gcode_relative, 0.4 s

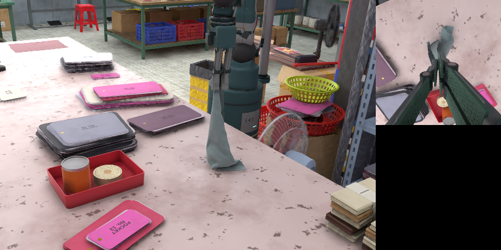R 470 -508 1073, 1 2 -100, 94 -35 0, 2. Camera 1521 -1387 1515, -74 53 -41, 57 82 3

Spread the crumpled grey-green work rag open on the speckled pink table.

G91 G1 X-26.5 Y-53.4 Z-69.7 A0.0 B0.0 C0.0 S5.2
